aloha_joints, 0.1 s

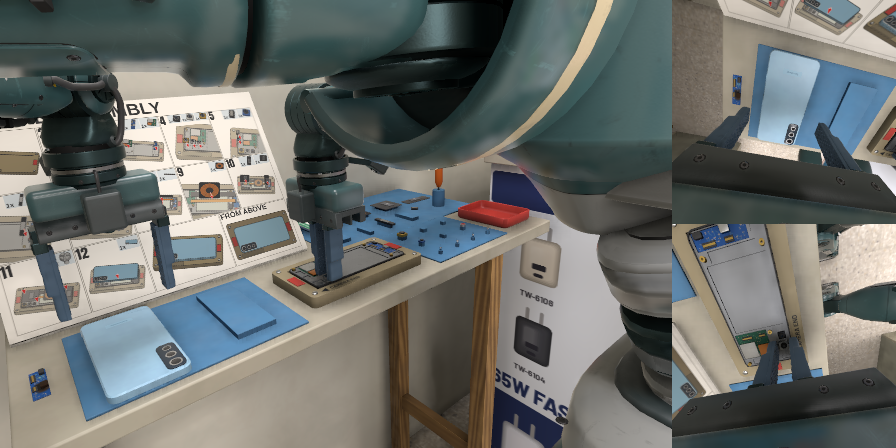R joints 74 0 -89 98 -105 93 6, 331 90 31, 0 0 -100, -100 -2 0, 16. L joints 86 79 -92 122 -94 86 43, 362 341 74, 0 0 -100, 1 -100 0, 92. Torso joints 381. Base. Camera -116 395 271, 77 -56 -31, -60 -80 -6
[1.501, 1.376, -1.603, 2.125, -1.639, 1.494, 0.758, 0.83, 1.296, 0.003, -1.555, 1.706, -1.840, 1.618, 0.107, 0.15, 0.381, 0.000, 0.000, 0.000]

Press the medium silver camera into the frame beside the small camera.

[1.501, 1.376, -1.603, 2.125, -1.639, 1.494, 0.758, 0.83, 1.301, 0.003, -1.551, 1.708, -1.834, 1.623, 0.109, 0.15, 0.381, 0.000, 0.000, 0.000]
